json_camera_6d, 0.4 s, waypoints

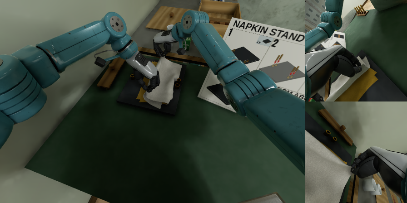R 42 -219 668, 2 37 93, -87 -45 20, 0, tips 17 42 122, 21 54 125, 4 51 124. L -20 -50 534, 2 57 82, -93 -28 22, 0, tips 17 -41 122, 21 -55 124, 4 -53 125. Base. Head -12 52. Camera 472, 0 -62 -79
{"right": {"position": [0.042, -0.219, 0.668], "rotation": [-0.495, 0.811, -0.313, -0.869, -0.453, 0.199], "gripper": 0.000, "thumb": [0.017, 0.042, 0.122], "index": [0.021, 0.054, 0.125], "middle": [0.004, 0.051, 0.124]}, "left": {"position": [-0.020, -0.050, 0.534], "rotation": [-0.358, 0.770, -0.529, -0.934, -0.280, 0.224], "gripper": 0.000, "thumb": [0.017, -0.041, 0.122], "index": [0.021, -0.055, 0.124], "middle": [0.004, -0.053, 0.125]}, "base": [0.000, 0.000, 0.000], "head": [-0.212, 0.903]}

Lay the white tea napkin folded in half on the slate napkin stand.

{"right": {"position": [0.005, -0.209, 0.699], "rotation": [-0.488, 0.814, -0.316, -0.873, -0.447, 0.196], "gripper": 0.001, "thumb": [0.017, 0.052, 0.118], "index": [0.021, 0.046, 0.121], "middle": [0.004, 0.049, 0.123]}, "left": {"position": [-0.057, -0.040, 0.566], "rotation": [-0.349, 0.772, -0.532, -0.937, -0.273, 0.218], "gripper": 0.000, "thumb": [0.017, -0.051, 0.119], "index": [0.020, -0.046, 0.121], "middle": [0.004, -0.049, 0.123]}, "base": [0.000, 0.000, 0.000], "head": [-0.212, 0.903]}
